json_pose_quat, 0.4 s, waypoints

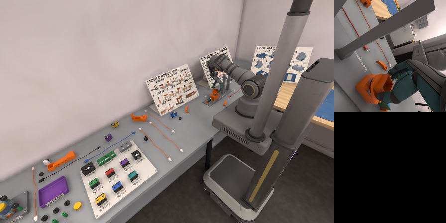R 426 -187 86, -1 34 -94, -100 0 0, 36, tips 13 12 105, 20 60 106, 5 60 105. Base. Camera -234 760 785, 65 -43 -62, -62 -78 -11
{"arm": {"position": [0.426, -0.187, 0.086], "rotation": [0.120, -0.698, 0.695, 0.124], "gripper": 0.036, "thumb": [0.013, 0.012, 0.105], "index": [0.020, 0.060, 0.106], "middle": [0.005, 0.060, 0.105]}, "base": [0.000, 0.000, 0.000]}

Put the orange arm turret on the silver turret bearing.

{"arm": {"position": [0.426, -0.187, 0.082], "rotation": [0.118, -0.700, 0.693, 0.124], "gripper": 0.021, "thumb": [0.015, 0.034, 0.100], "index": [0.019, 0.049, 0.103], "middle": [0.005, 0.049, 0.101]}}
